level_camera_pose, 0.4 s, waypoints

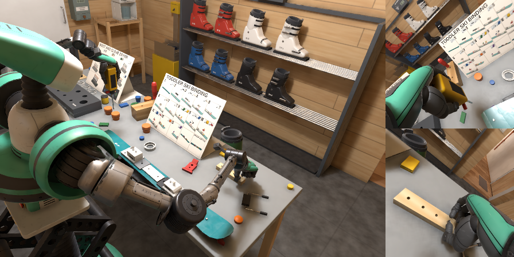R 246 800 836, -1 100 2, 71 -1 70, 4, tips 17 33 105, 18 60 106, 6 44 69, -10 41 62, -21 40 56. L -349 505 1139, -1 100 1, -71 0 -70, 36, tips 14 -21 125, 21 -72 125, 4 -71 125, -12 -63 121, -28 -68 109. Base. Camera 817, 3 55 83, 100 -5 0
R562700459499600502571499570004t500500500i500500500m500500500r500500500l500500500 L413626535499600501429500430036t500500500i500500500m500500500r500500500l500500500 B500500500

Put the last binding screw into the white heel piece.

R561700459499600502571500570013t500495502i499506501m500500505r500499504l500500502 L413626535499600501429500430021t504464487i500523492m500512496
